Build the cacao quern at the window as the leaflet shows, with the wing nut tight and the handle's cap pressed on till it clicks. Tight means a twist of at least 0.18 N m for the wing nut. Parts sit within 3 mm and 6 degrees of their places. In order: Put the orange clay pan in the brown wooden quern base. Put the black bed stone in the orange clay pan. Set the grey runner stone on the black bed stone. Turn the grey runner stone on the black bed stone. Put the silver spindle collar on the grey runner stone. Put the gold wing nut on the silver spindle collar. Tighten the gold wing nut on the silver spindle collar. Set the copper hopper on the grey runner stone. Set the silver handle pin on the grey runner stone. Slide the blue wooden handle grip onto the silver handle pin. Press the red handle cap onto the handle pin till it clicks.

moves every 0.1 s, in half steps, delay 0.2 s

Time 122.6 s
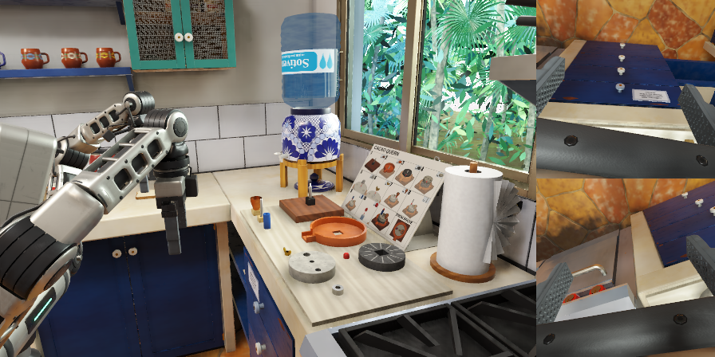C515 R455577412500600500488500599110e421556357 L419570485500600500488500599110e358550504

hold
R500496500 L500496500
R500488500e500488500 L500488500e500488500
R500478500e499476498 L500478500e500476500
R500468500e501466497 L500470500e498466501
R500460500e500460500 L500460500e500460500
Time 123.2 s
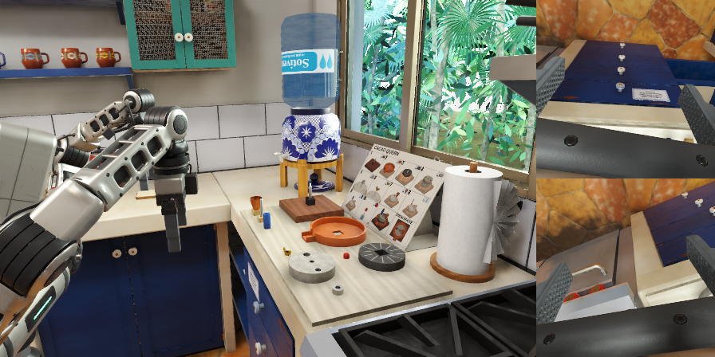C515 R455575412500600500488500599110e421555358 L419568485500600500488500599110e359549504

R500452500e498458505 L500450500e503456496
R500450500e495458509 L500450500e503458496
R500454500e497458504 L500456500e502460499
R500460500e500460500 L500460500e500460500
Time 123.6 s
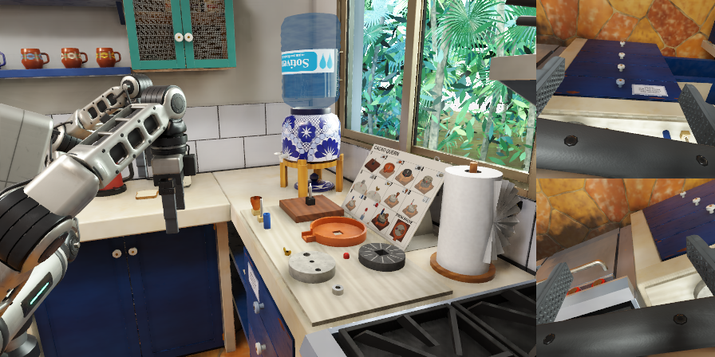C515 R455566412500600500488500599110e421547358 L419558485500600500488500599110e359540504

R500462500e500460500 L500460500e500460500
R500460500e500460500 L500460500e499460498
R500460500e502460499 L500462500e500460500
R500460500e502460499 L500462500e501460502
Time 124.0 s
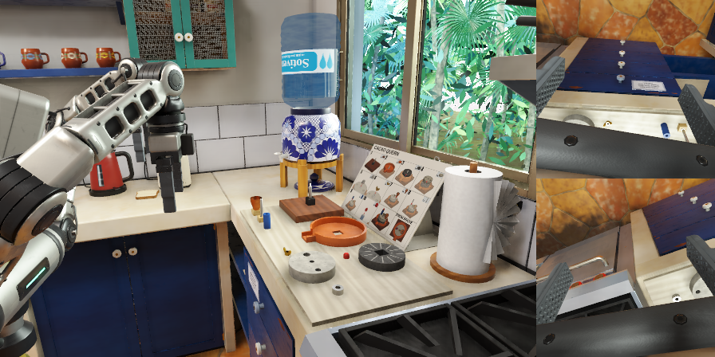C515 R455556412500600500488500599110e421537359 L419549485500600500488500599110e359531504

R500460500e500458500 L500460500e501460502
R500458500e498458501 L500458500e500458500
R500460500e500460500 L500458500e500458500
R500462500e502460499 L500460500e500460500
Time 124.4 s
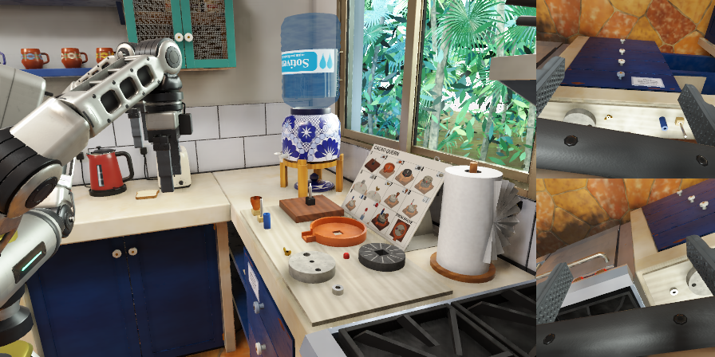C515 R455547412500600500488500599110e421528359 L419540485500600500488500599110e359522504

R500462500e502462499 L500462500e499460503
R500460500e502462499 L500462500e499460503
R500460500e500460500 L500460500e500460500
R500460500e498460501 L500460500e500460500
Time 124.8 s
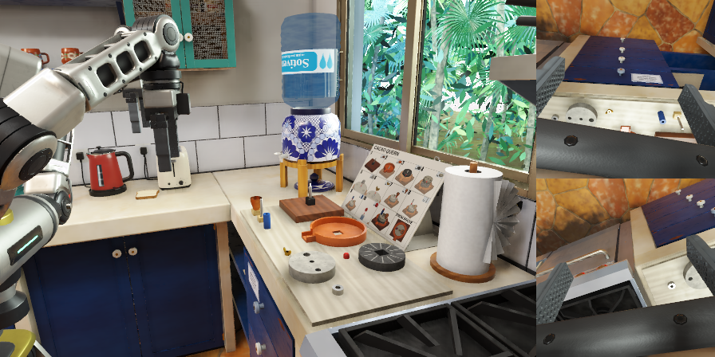C515 R455538412500600500488500599110e421519359 L419531485500600500488500599110e359513504

R500460500e500460500 L500462500e500460500
R500466500e504462494 L500468500e497462504
R500478500e505468491 L500478500e496468506
R500490500 L500488500
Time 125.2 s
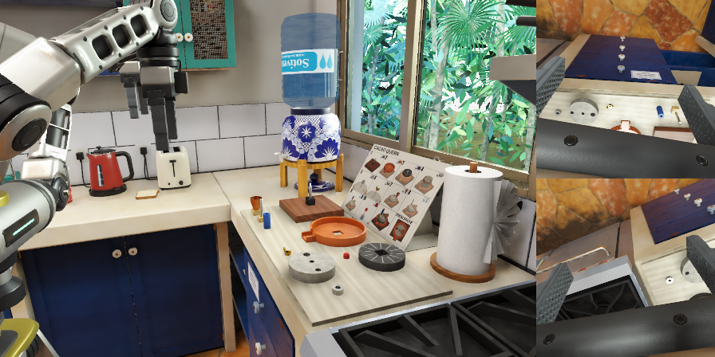C515 R455529412500600500488500599110e421510359 L419522485500600500488500599110e359504504

hold
hold
R500498500
hold
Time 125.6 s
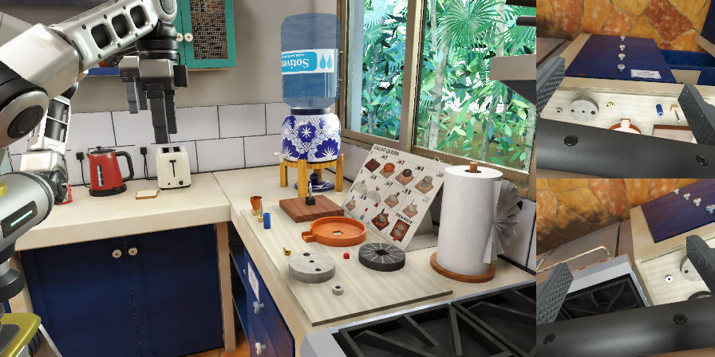C515 R455527412500600500488500599110e422506357 L419520485500600500488500599110e358500505

hold
R500494500e500492500 L500494500e500492500
R500480500e500478500 L500480500e500478500
R500464500e500464500 L500464500e500464500
R500458500e500458500 L500458500e500458500
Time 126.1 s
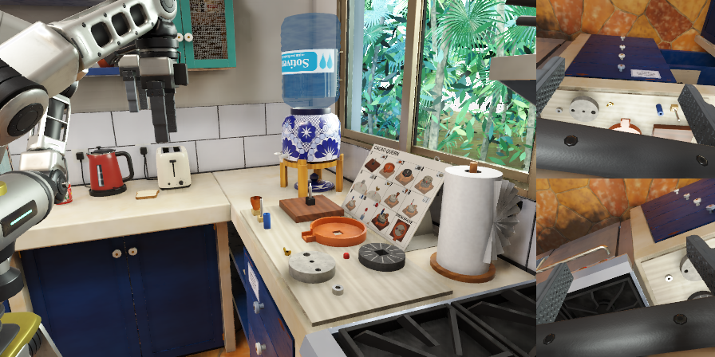C515 R455526412500600500488500599110e421506357 L419519485500600500488500599110e358499504

R500462500e502460499 L500462500e501460502
R500476500e502474499 L500476500e499474503
hold
hold
